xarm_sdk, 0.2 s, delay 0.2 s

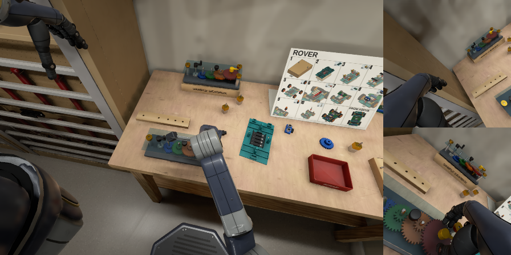R 440 41 85, 0 0 -100, 100 0 0, 37, tips 14 21 125, 23 73 126, 6 73 125, -10 40 67, -21 39 59. L 407 374 434, 0 0 -100, -100 0 0, 96, tips 15 12 123, 21 -106 124, 4 -106 125, -13 -107 122, -28 -104 102. Base. Head 12 55. Camera 103 17 685, 56 12 -82, 21 -98 0
right.set_servo_cartesian([439.9, 41.0, 84.9, -179.9, 0.1, 90.0])
right.set_gripper_position(331)
right.move_thumb(14.4, 20.8, 124.7)
right.move_index(23.3, 72.9, 125.5)
right.move_middle(6.5, 73.5, 125.4)
right.move_ring(-9.8, 40.1, 66.6)
right.move_little(-20.7, 39.2, 59.4)
left.set_servo_cartesian([406.7, 374.0, 433.6, 179.8, -0.1, -90.0])
left.set_gripper_position(850)
left.move_thumb(15.1, 12.0, 123.1)
left.move_index(21.1, -105.7, 124.2)
left.move_middle(4.0, -106.2, 125.3)
left.move_ring(-12.5, -106.9, 121.5)
left.move_little(-28.1, -104.4, 102.2)
base.move(0.0, 0.0, 0.0)
head.move(12.0, 55.0)

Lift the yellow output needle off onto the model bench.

right.set_servo_cartesian([439.9, 41.0, 85.1, -179.8, 0.1, 90.0])
right.set_gripper_position(170)
right.move_thumb(15.2, 32.2, 124.8)
right.move_index(23.3, 63.3, 125.6)
right.move_middle(6.5, 64.9, 125.5)
right.move_ring(-9.8, 40.2, 66.8)
right.move_little(-20.4, 39.2, 59.4)
left.set_servo_cartesian([406.6, 374.0, 433.6, 179.8, -0.2, -90.0])
head.move(11.9, 55.0)
